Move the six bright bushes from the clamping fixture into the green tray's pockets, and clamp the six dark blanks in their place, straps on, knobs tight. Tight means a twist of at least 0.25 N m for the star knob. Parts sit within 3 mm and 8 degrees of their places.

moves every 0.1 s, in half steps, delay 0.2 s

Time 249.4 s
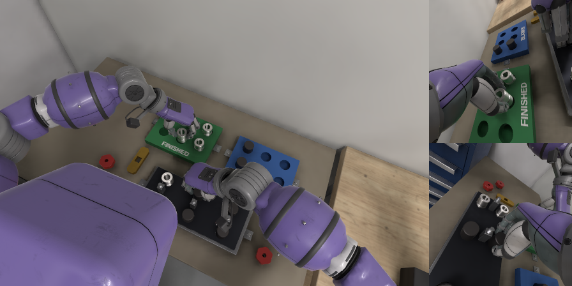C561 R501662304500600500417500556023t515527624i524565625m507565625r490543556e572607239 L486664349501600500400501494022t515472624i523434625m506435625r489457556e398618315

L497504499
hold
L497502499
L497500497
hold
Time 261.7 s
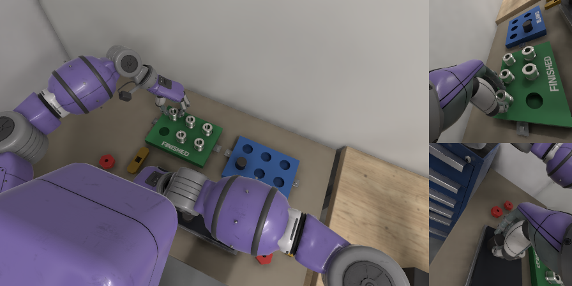C561 R472661300500600500417500556023t514526624i524564626m506564626r490543556e557596253 L478665369501600500400501493022t515471624i523434625m506434625r490457556e404622316

L500504500
L500504500
L500506500
L500506500
L500508500
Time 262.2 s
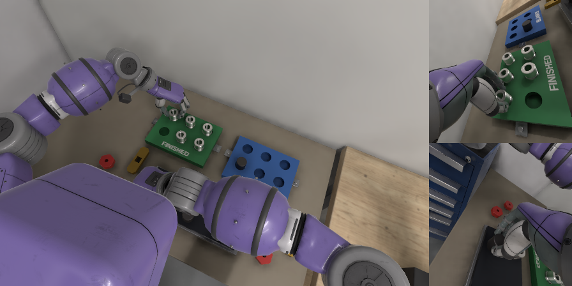C561 R472660300500600500417500556023t515526625i524564626m506564625r490543556e557596253 L478666369502600500400502493022t515472624i523434625m506434625r490457556e404622316

L500508500499502498500
hold
hold
L500506500500500500500
hold
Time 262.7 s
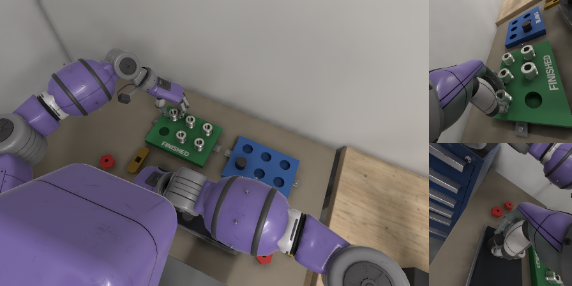C561 R472660300500600500417500556023t515526625i524564626m506564625r490543556e557596253 L478666369503600500400503494022t515472624i523435625m506434625r490457556e403623316

L500500500
hold
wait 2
Rt501515496
R500500500 Lt501494499i500504499m500503499
R500506500 L501502502500496504500t500499500i500501500m500501500
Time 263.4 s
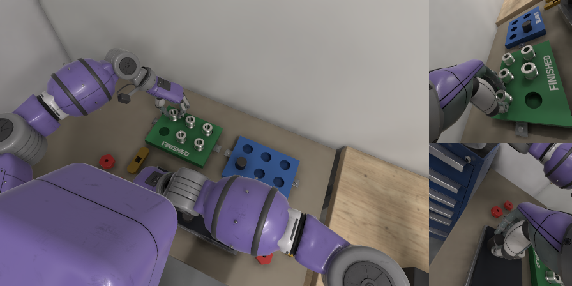C561 R472660300500600500417500556023t515526625i524564626m506564625r490543556e557596253 L478666369503600500400503494022t515472624i523435625m506434625r490457556e403623316

R500512500t501509498i499496499m500496499 L503502501500496506500t500501500i500499500m500499500
R500512500500496500500t500501500i500499500m500499500 L500500500500498504500t500501500i500498500m500498500
R500506500t500499500i500501500m500501500 L500494500t500501500i500497500m500497500
Rt500499500i500502500m500502500 L500476500t500502500i500497500m500497500
R500494500t500499500i500502500m500502500 L501458497t500507500i500493500m500493500r500501503
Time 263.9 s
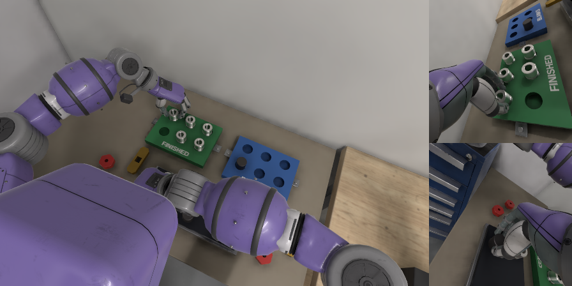C561 R472662300500600500417500555024t515525625i524564626m506564626r490543556e557598253 L478666369500600500400500492026t515474624i524433625m506433625r490457556e404622316

R500470500t500498500i500503500m500503500 L500446489500502500500t500508500i500492500m500493500r500501505
R505446502t500493500i500508500m500507500r500499503 L495446472500506500500r500501505
R517436504500504500500t500492500i500510500m500510500r500499505 L486458449500510500500r500501505
R535448507500508500500t500495500r500499505e519482471 L483476431500510500500r500501505e445486487
R562474516500510500500r500499505e529496465 L486484422500512500500r500501504
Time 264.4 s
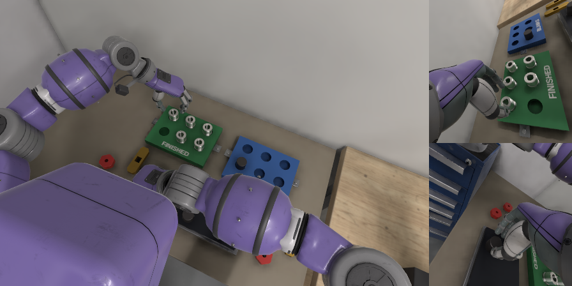C561 R472657300500600500416500555033t515521625i524569626m506569626r490543557e557596252 L478655366500600500400500494042t514481624i524424625m506424625r490458560e403618316

R585492524500512500500r500499504 L488488416498512501500
R595502527500512500500r500499504 L494490414498512501500
R597504528500512500500 L498490415497512499500
R599506532499512498500r500499501 L503492415497512499500
R597506539499512498500e524520473 L507494415498510501500e479492491
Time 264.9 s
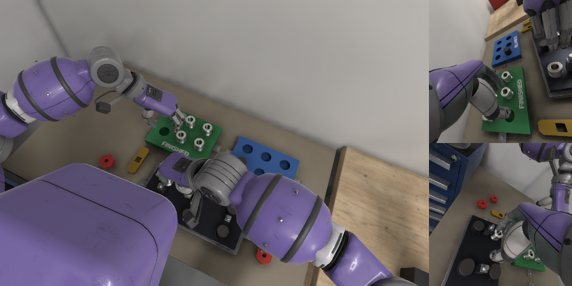C561 R490650305500600501422499562045t515516625i524576626m506577626r490541565e566597243 L475651345500600501400500504044t515483624i524424625m506424625r490459566e389616312

R593508545500512500500e515516483 L512496418498510501500e486488493
R589512551500512500500e509516494 L513500419497512499500
R584516559499514498500 L513506426497512499500
R576520562499514498500 L513518441498512501500
R565528556500512500500 L509540462498510501500
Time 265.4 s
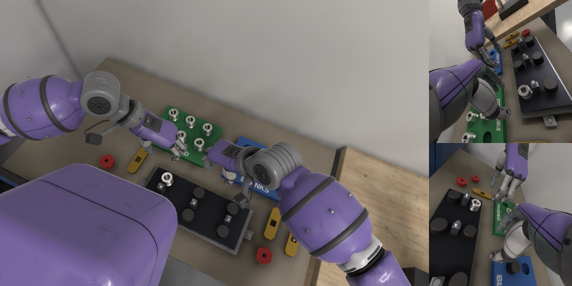C561 R515652315499600500429499571045t515516625i524576626m506577626r490540566e572603237 L477649323500600501401500514044t515483624i524424625m506424625r490459566e384615309

R549540541502510499500 L504554483500508500500
R527554524 L500554494
R509556512502504499500e500522506 L499544498
R500542504e500510504 L500532500
R498526501500502500500t500506500i500494500m500495500 L500520500500502500500t500496500i500504500m500504500
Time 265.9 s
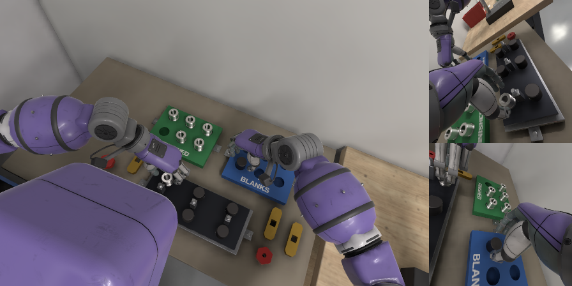C561 R530661328499600500436500577045t515516625i524576626m506577626r490540566e571611241 L479659314500600500402500522044t515483624i524424625m506424625r490459566e384619309

R498510501499504498500t500512500i500489500m500489500 L500508500500504500500t500490500i500510500m500510500
Rt500513500i500486500m500487500 L500502500500504500500t500489500i500511500m500512500
R500498500500502500500t500510499i500493499 Lt500490500i500512500m500512500
Rt500504499i499498499m500499499 L500500500t500497500i500505500m500505500
Rt501509497i499498498m500497497r500500498 Lt501499499i500500499m500501499
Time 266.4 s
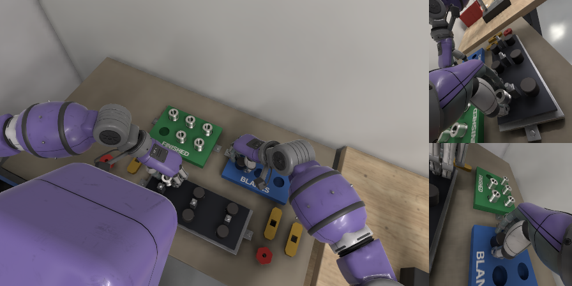C561 R530667329500600500438500579026t515526625i524566626m506567626r490540566e571612242 L479664314500600500403500524027t515474624i524432625m506433625r490459566e384621309

R500500500t501513496i499495498m500495496r500500497 Lt501493498i499501499m500502498r500500499
R500490500r500500497 L498494501t501487497i499504499m500505498r500500497
R500468500t501513497i499493499m500492498r500500497 L500476500t501486497i499505499m500506498
R496444495502498499500t501512497r500500497 L501454502i499507498m500507497r500500497
R485426489502494499500r500500497 L501430502500496500500t501487497i499508498m500508497r500500497
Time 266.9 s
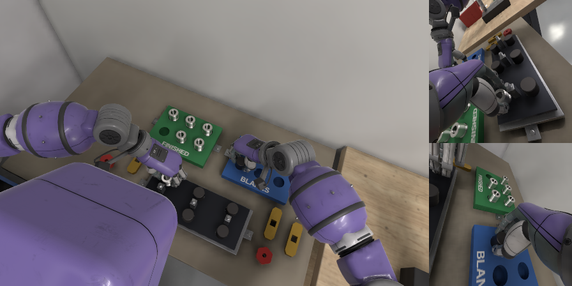C561 R530667328500600500439500579023t515528624i524565625m506567625r490540563e571612242 L479664314500600500403500524023t515473624i524434625m506435625r490459564e384621309

R467424477500490500500i499493498r500500497e499482496 L497424508500492500500e501466497
R439440460498488501500e496460489 L487440527500488500500r500500497e495472498
R414462452500486500500r500501498 L479464551498486501500e489488494
R399474458500484500500 L473486573500484500500r500499497e491496495
R397486468498484501500 L471506585500484500500
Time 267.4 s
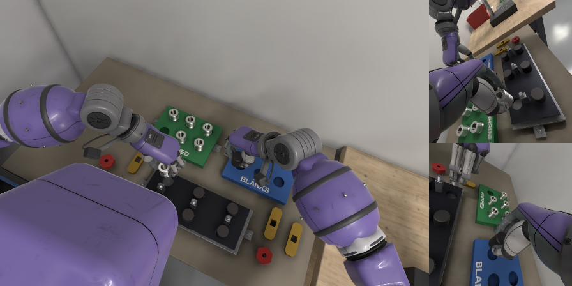C561 R523651323500600500434500575023t515528624i524565625m506566625r490540558e571605240 L478648316500600500402500519022t515473624i524435625m506436625r490459560e384614309

R395490479498484501500r500501499 L476512591500484500500
R391492485500484500500 L484516595500484500500i499506498r500499499
R390496488501484502500e454482546 L493522595500484500500
R404506491501486502500r499501499e455488544 L500528586503486501500
R428530492500488500500e465502537 L505540571503486501500
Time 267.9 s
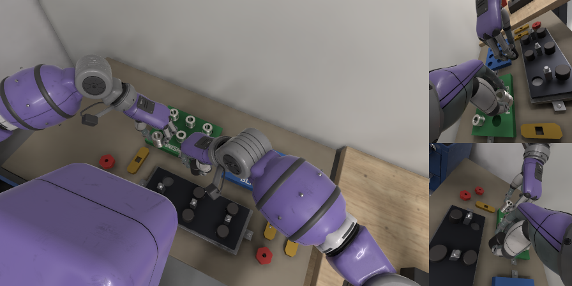C561 R495647315501600500424500564023t515528624i524564625m506566625r490542557e564598246 L471649339500600499400500505022t515473624i524436625m506436625r490458557e384616309

R457550495500490500500e481516527 L507548551502488499500
R481560497e492524518 L506550526
R495556498501498502500e500526511 L503544507
R500540500e502520506 L502532499
R502526499e500512504 L501522497
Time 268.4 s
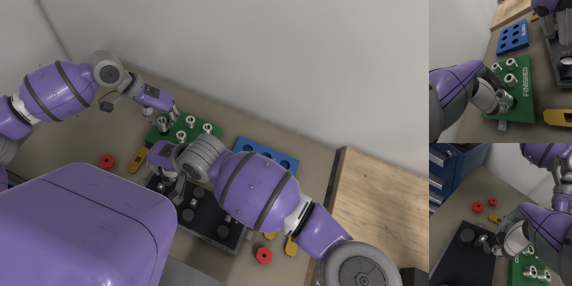C561 R478656314501600500418501557023t515528624i524564625m506566625r489543556e556599255 L472660355500600499400500494022t515473624i524436625m506436625r490457556e390620312

hold
L500502500
hold
hold
hold
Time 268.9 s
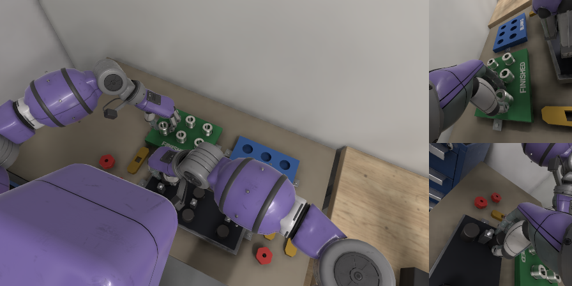C561 R478661314500600501417499556023t515527624i524564625m506565625r489543556e557602255 L472665355500600500400500494022t515473624i524436625m506436625r490457556e390622312

R500506500
R502504499
R502502499t500514496i499496499m500495498
R500500500
R497494499
R496492501
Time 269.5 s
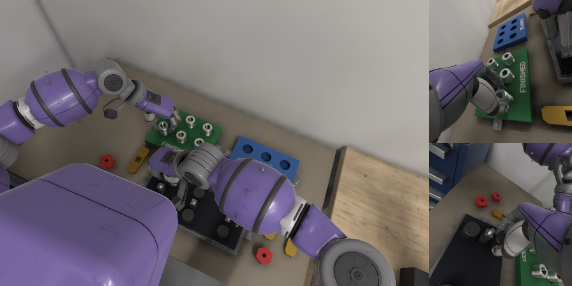C561 R479662314500600500417500556023t515527624i524564625m506566625r489543556e557602255 L472665355500600500400500494022t515473624i524436625m506436625r490457556e390622312

R496496501
R498502501499500498500
R498504501
R500506500497500497500
R500506500497500497500
